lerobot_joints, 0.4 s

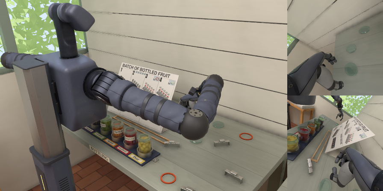R joints 39 76 -38 106 119 -78 -58, 406 -309 127, -12 9 -99, 14 99 8, 5, tips 17 32 106, 18 62 107, 6 43 74, -10 41 66, -22 39 59. L joints 87 109 -101 131 49 -57 61, 370 471 92, 0 0 -100, -91 -42 0, 67, tips 15 -6 124, 24 -87 125, 7 -87 125, -10 -40 66, -21 -39 60. Torso joints 690. Base. Camera -445 -961 700, 62 68 -40, 72 -69 -6
{"right_j1.pos": 38.7, "right_j2.pos": 75.9, "right_j3.pos": -37.8, "right_j4.pos": 106.0, "right_j5.pos": 118.8, "right_j6.pos": -78.4, "right_j7.pos": -57.6, "right_grip.pos": 6, "right_thumb_x.pos": 17.3, "right_thumb_y.pos": 32.0, "right_thumb_z.pos": 106.1, "right_index_x.pos": 17.9, "right_index_y.pos": 61.6, "right_index_z.pos": 107.3, "right_middle_x.pos": 6.2, "right_middle_y.pos": 43.4, "right_middle_z.pos": 74.0, "right_ring_x.pos": -10.5, "right_ring_y.pos": 40.5, "right_ring_z.pos": 66.0, "right_little_x.pos": -21.6, "right_little_y.pos": 38.8, "right_little_z.pos": 59.4, "left_j1.pos": 86.7, "left_j2.pos": 108.7, "left_j3.pos": -101.2, "left_j4.pos": 131.4, "left_j5.pos": 48.8, "left_j6.pos": -56.5, "left_j7.pos": 61.3, "left_grip.pos": 69, "left_thumb_x.pos": 15.2, "left_thumb_y.pos": -5.8, "left_thumb_z.pos": 124.4, "left_index_x.pos": 24.1, "left_index_y.pos": -87.5, "left_index_z.pos": 125.4, "left_middle_x.pos": 6.5, "left_middle_y.pos": -87.3, "left_middle_z.pos": 125.5, "left_ring_x.pos": -9.9, "left_ring_y.pos": -40.3, "left_ring_z.pos": 65.8, "left_little_x.pos": -21.4, "left_little_y.pos": -38.6, "left_little_z.pos": 60.0, "t1.pos": 690.1, "forward.pos": 0.0, "left.pos": 0.0, "turn_left.pos": 0.0}

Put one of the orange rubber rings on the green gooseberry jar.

{"right_j1.pos": 44.7, "right_j2.pos": 61.0, "right_j3.pos": -41.4, "right_j4.pos": 86.6, "right_j5.pos": 109.0, "right_j6.pos": -79.7, "right_j7.pos": -56.3, "right_grip.pos": 6, "right_thumb_x.pos": 17.4, "right_thumb_y.pos": 32.2, "right_thumb_z.pos": 106.0, "right_index_x.pos": 17.3, "right_index_y.pos": 62.0, "right_index_z.pos": 107.4, "right_middle_x.pos": 6.9, "right_middle_y.pos": 43.5, "right_middle_z.pos": 74.3, "right_ring_x.pos": -9.5, "right_ring_y.pos": 40.6, "right_ring_z.pos": 65.9, "right_little_x.pos": -21.4, "right_little_y.pos": 38.6, "right_little_z.pos": 59.2, "left_j1.pos": 86.7, "left_j2.pos": 108.6, "left_j3.pos": -101.2, "left_j4.pos": 131.3, "left_j5.pos": 48.8, "left_j6.pos": -56.5, "left_j7.pos": 61.3, "left_grip.pos": 70, "left_thumb_x.pos": 15.3, "left_thumb_y.pos": -5.8, "left_thumb_z.pos": 124.4, "left_index_x.pos": 24.0, "left_index_y.pos": -87.6, "left_index_z.pos": 125.4, "left_middle_x.pos": 6.5, "left_middle_y.pos": -87.3, "left_middle_z.pos": 125.4, "left_ring_x.pos": -9.9, "left_ring_y.pos": -40.3, "left_ring_z.pos": 65.8, "left_little_x.pos": -21.2, "left_little_y.pos": -38.6, "left_little_z.pos": 60.1, "t1.pos": 690.2, "forward.pos": 0.0, "left.pos": 0.0, "turn_left.pos": 0.0}
